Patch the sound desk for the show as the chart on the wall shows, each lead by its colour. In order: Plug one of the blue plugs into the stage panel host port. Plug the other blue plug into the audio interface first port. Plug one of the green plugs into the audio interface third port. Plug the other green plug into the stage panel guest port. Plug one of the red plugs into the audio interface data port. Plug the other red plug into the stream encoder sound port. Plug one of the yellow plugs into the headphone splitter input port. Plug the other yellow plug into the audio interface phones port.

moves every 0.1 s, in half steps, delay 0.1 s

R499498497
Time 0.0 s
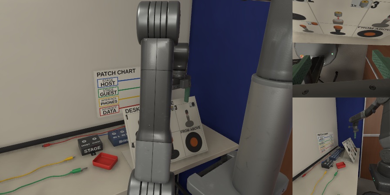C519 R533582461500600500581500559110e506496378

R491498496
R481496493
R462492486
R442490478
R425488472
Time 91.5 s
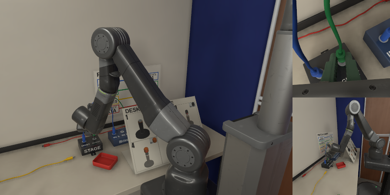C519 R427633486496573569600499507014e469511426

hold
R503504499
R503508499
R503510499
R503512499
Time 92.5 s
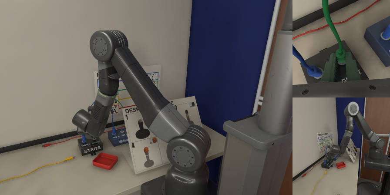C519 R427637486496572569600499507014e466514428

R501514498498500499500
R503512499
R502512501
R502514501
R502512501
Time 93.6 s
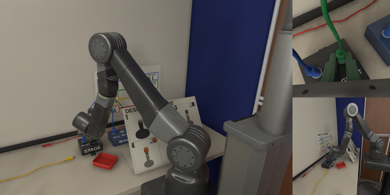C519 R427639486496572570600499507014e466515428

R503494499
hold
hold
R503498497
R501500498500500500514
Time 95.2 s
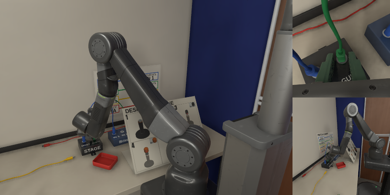C519 R427639486496573569600499507026e466514428

R503476484
R505470479
R506468477
R503470478
R502474482
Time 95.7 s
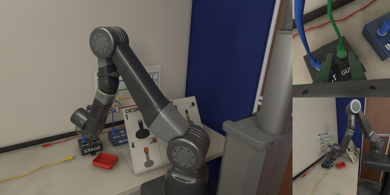C519 R428632481496573569600499507026e469509422

R502480488
R504488493
R503494497
R503496499
hold
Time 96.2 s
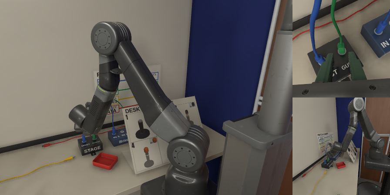C519 R428628479496573569600499507026e471507419

hold
R504490495499498497500
R504482489496496492505
R504468480492494487500
R506456475489490482504
R508442471487488477500
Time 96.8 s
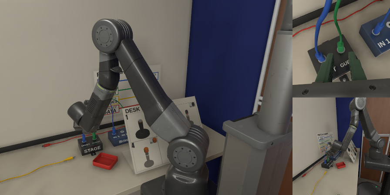C519 R428623476499576565599492511026e475502414

R510432470484488471505
R512424477483490469500
R516420489483492469503
R521414501483496469500
R523408512484498467500
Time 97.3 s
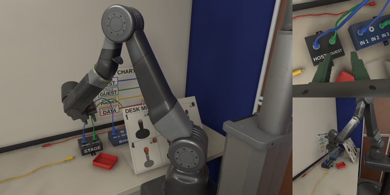C519 R431604470514583554592469524033e485495406

R525404519484500467500
R528404524484500467503
R531418527483496469500
R530436531484492471500
R530456537486486474500
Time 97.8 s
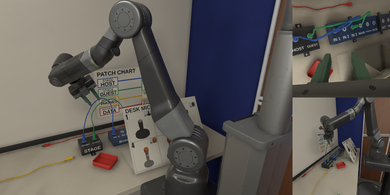C519 R438581476536583541579449534036e488494409

R530474542484480478503
R532486542484476480500
R530492542484476480500
R528496543483474482500
R525496544483474482500
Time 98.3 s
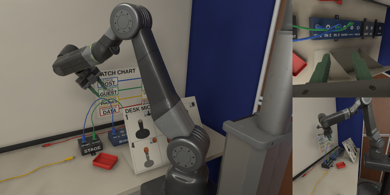C519 R445576487545581537559442556039e487495415

R525496544485474482500
R528496543485474482503
R528494541483474482500
R526494541483474482504
R528494543483474482500
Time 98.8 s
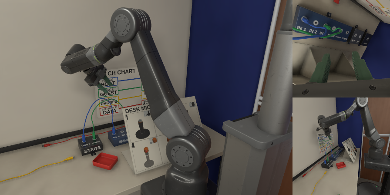C519 R452575499550579535532445577043e486498422

R528494543483474482500
R528496541482474484500
R528500541484474484503
R528510543485474482500
R528522543483474482500
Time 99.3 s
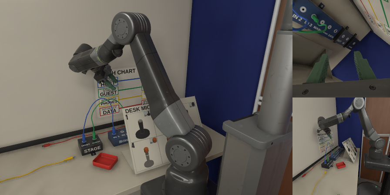C519 R459575511554576536503456590046e486501429

R524534542480474483500
R522540541482474485503
R523544539482474485500
R525544540482474484500
R523544539482474484500
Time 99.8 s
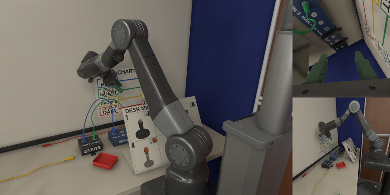C519 R465585523557574536474475593049e483507438

R520546541482474484503
R521546539482474485500
R521546537484478486500
R517550531487482487500
R513554523491486490500
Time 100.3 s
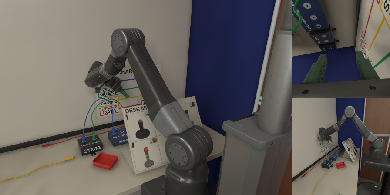C519 R470598534560571537452495587052e481515447

R508556515496492494500
R503556509501496496500
R502558507
R503560503501500498500
R501560503501500496500
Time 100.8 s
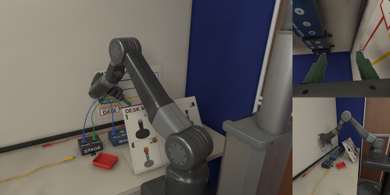C519 R471614538561569538447500585052e476523453

R499560502
R499552502503500499500
R502542501
R502532501
R501520503
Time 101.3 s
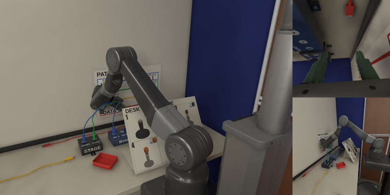C519 R471628538563567539447500585052e473531458

hold
hold
R501498498
hold
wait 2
R502504501
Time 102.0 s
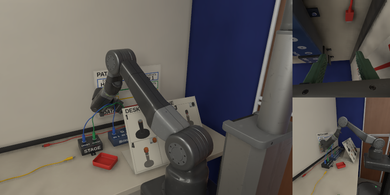C519 R471630539563567539447500585052e472532458

R502512501501500498505
R501524503501502498500
R501536504500502500503
R500544506
R499546508500502500500
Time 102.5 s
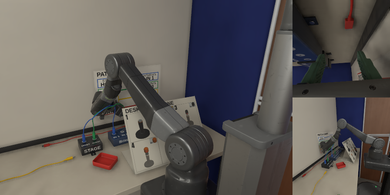C519 R471638540564567538448501585057e470538461

R501542509
R503538505
R501532503
R500528500
R501522498
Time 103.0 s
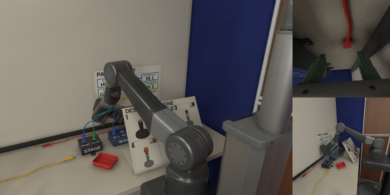C519 R471648542564567538449501586055e468546464

R503520499
R503514499
R503508499
hold
hold
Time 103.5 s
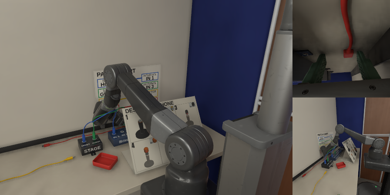C519 R471652542564567538448501586055e467549465

hold
R501498498500500500489
hold
hold
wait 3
R503498499500500500490
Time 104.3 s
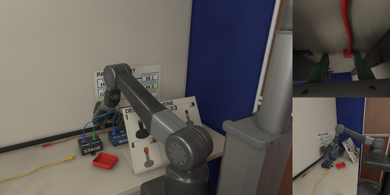C519 R471652542564567538448501586044e467549465

hold
hold
hold
R501500498499500502491
hold
R502498501
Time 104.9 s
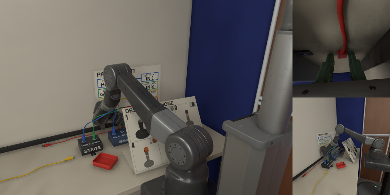C519 R471652542564567538448501586025e467549465

hold
R503498499502500501491
hold
hold
hold
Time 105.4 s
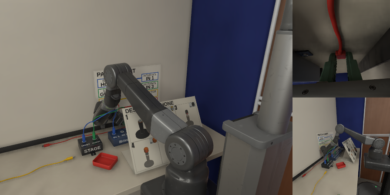C519 R471652542563567538448500586017e468548465

R501498498500500500492
R501498498500500500492
R501498498500500500492
hold
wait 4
R503494499
